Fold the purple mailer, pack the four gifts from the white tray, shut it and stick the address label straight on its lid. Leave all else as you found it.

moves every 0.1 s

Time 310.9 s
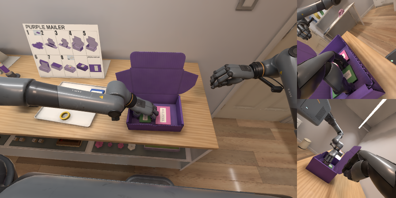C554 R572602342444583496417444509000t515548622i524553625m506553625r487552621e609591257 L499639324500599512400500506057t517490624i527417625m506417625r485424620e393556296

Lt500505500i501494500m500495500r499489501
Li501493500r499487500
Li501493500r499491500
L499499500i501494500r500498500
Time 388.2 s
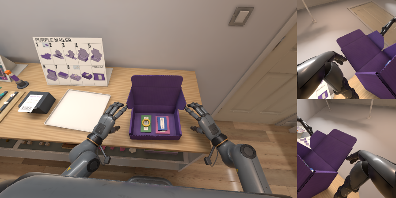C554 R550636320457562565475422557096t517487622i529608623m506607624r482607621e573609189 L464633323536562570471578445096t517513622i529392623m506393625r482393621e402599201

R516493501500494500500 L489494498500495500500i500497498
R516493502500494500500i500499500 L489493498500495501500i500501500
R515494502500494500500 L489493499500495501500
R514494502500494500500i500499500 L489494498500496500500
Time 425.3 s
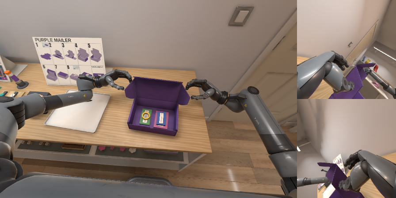C554 R551617346403501477477483596047t516515623i526578625m506579624r485579621e602604246 L470617365584511447446521419047t517485624i526421625m506421625r485421621e396578292

R499500500
R499500501 L501500500
R495500501 L506500499
R490500501 L510500498
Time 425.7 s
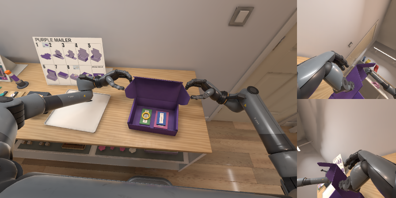C554 R551617347403502477477483596047t516515623i526578625m506579624r485579621e602604246 L470617365584511447446521418047t517485624i526421625m506421625r485421621e396578292

R487500501 L512500497
R486499501 L513499497
R486499502 L514500498
R486500502t501500500 L513500498
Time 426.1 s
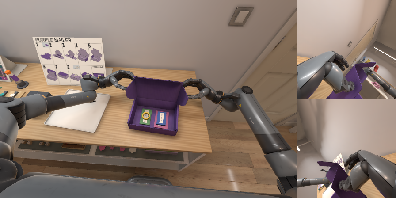C554 R545617347403502477477483596047t516515623i526578625m506579624r485579621e601605246 L475617364584511447446521418047t517485624i526421625m506421625r485421621e397578292

R487500502e499500502 L513500497
R486499501 L513500497
R486500501 L514500497t500499500
R487500501501501500500 L513500497
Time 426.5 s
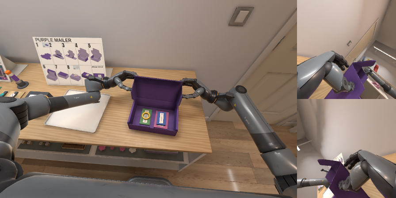C554 R539617348403502477477483596048t517514623i526578625m506579624r485579621e600606248 L482617362584511447446521419048t517486624i526421625m506421625r485421621e398579292

R492501498503501500500 L507501496502500499500
R496502494505500499500 L502502494505500499500
R498502492506500499500 L499502492507500499500t499498500
R498502492506500499500 L499502492506499499500
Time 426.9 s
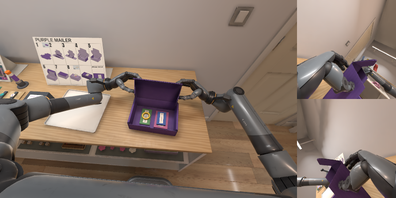C554 R537618346403504477477477595047t518515623i526578625m506579624r485579621e598607246 L483617360584514448446527420048t518486624i526421625m506421625r485421621e397580291

R498502493506500499500t499501500 L499502492506499499500
R498502494506500499500 L499502493506500499500
R498502493506500499500 L499502493506500499500
R498503493507500499500 L499502493507500498500
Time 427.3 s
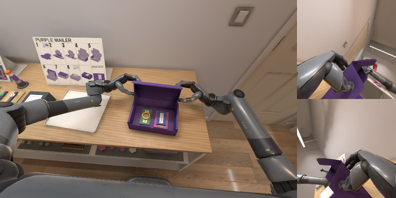C554 R536619343403508478477470592047t517515623i526578625m506579624r485579621e597609243 L482618357585517450447534422047t517484624i526421625m506421625r485421621e396581289

R498503493507500499500t499501501 L499503493507500498500
R499504494507500499500 L500504493507500499500
R498504493508500499500 L500503493507500499500t499500500
R498505493508500499500t499500500 L499504493508500498500
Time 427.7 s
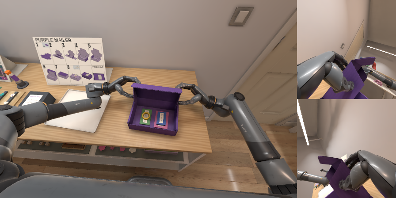C554 R536620340403512479476460588046t517516624i526578625m506579624r485579621e595611241 L482618354585521452448544427046t517484624i526421625m506421625r485421621e395582287

R498504493507500499500 L499504493508500498500
R499504494507500499500 L500504494507500499500
Rt499499499 L500502496504500499500t500501500
R499501499
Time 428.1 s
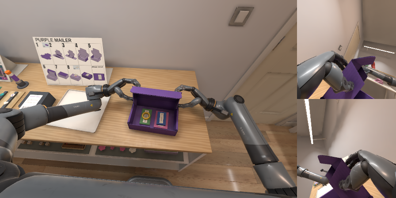C554 R535622338403515480475452584047t517515624i526579625m506579624r485579621e594612240 L482619351586523454449552431047t516484624i526421625m506421625r485421621e395584286

hold
hold
R500502497504500499500e501500498 L500502497504500500500
R499503494508500498500 L499504494507500499500
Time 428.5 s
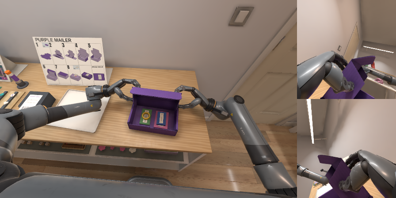C554 R535622338403516481475451583048t516515623i526579625m506579624r485579621e594612239 L481620351586524454449553433047t517485624i526421625m506421625r485421621e395584286

R499504492509500499500 L499505492508500498500e499501498
R498504492508500499500 L499504492508500498500
R499505493508500499500 L499504493509500499500i500501500
R499505493509500499500 L499505493509500499500
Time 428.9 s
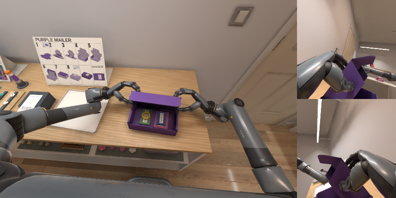C554 R535624334404521483474440575048t516514623i526579625m506579624r485579621e592613237 L481621347586529458450564441047t517485623i526421625m506421625r485421621e394585285

R499505493509500499500t500501501 L499506493508500498500
R499506494508500498500i500498500 L499506494508500498500
R499506495508500498500 L499506495509500499500
R499506495508500499500t500501500 L499506495509500499500
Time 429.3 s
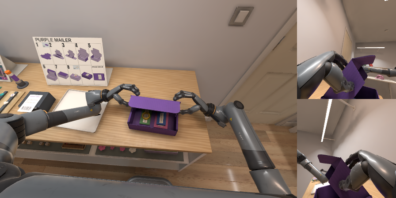C554 R534626332404525486472431567047t517515624i526579625m506579624r485579621e590615236 L480623344587532462452572450048t517485624i526421625m506421625r485421621e395587284

R499506494508500499500 L499506495508500498500
R499506495509500499500 L499506495508500498500
R499506495509500499500i500498500 L499506495508500499500
R499506496508500498500 L500506495508500499500
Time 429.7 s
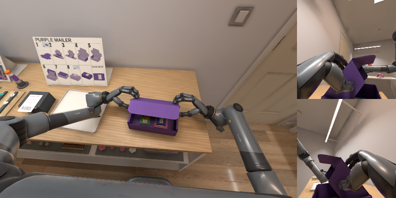C554 R534629330405528490471424558047t517515624i526579625m506579624r485579621e588616235 L479625342588534466453578459048t517485624i526421625m506421625r485421621e395588282

R499507495508500498500 L500507495509500498500
R499507496509500499500 L500507495509500498500i500502499
R499507496509500499500i500497499 L499507495508500499500
R499506496508500499500t500501499e500500500 L499506496507500499500
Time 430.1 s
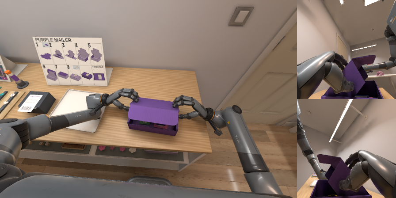C554 R534631328405531493470418549047t517515624i526578625m506579624r485579621e586617234 L479628340588536470455583467048t517485624i526421624m506421625r485421621e396590282

Ri500498500 L500504497505500499500t500499501
R500501499
R500500500
Li500502500
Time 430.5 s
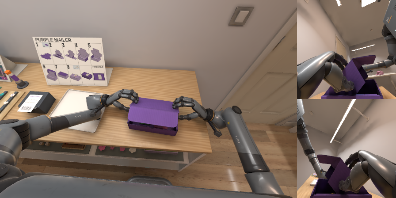C554 R534632327405532495469417546047t517515623i526578625m506579624r485579621e586617234 L479628339589537472456585471047t517485624i526422624m506421625r485421621e396591281

hold
R501500500 L499500500t500500499
R504500500 L497500501i500502501
R506500499t499502500 L494500501
R506500499 L493500501
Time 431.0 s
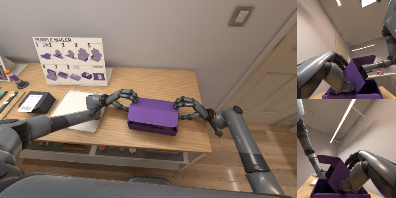C554 R535632327405532494469417546047t517515623i526578625m506579624r485579621e587616234 L478628339589537472456585471047t517485624i526421625m506421625r485421621e396591281

R505500499t499501501 L494500501
Rt500500501
hold
Ri500499500 Li500502499
hold
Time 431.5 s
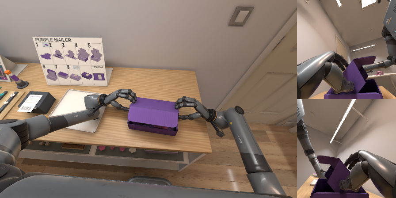C554 R537632327405532495469417546046t516516624i526578625m506579624r485579621e587616234 L476628339589536472456585471047t517485623i526422625m506421625r485421621e396590281

L494499501t500505500i500496499m500496500r500495500
Ri500500499 L480495503t500507500i501492500m500493500r499493500
L474491503499498501500i501492500m500494500
L482489500496494503500i500496500
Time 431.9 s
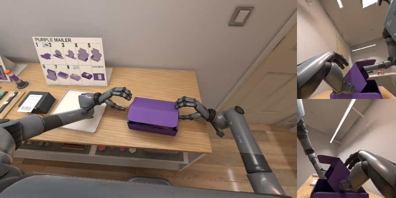C554 R537632327405532495469417546047t516516624i526579624m506579624r485579621e587616234 L469626340589537473455584469060t517491623i527414625m506415625r484415621e393588280

R500500499i500499500 L493488496493491505500
L497486495492489506500
L497486494492489506500
L495487495492489505500
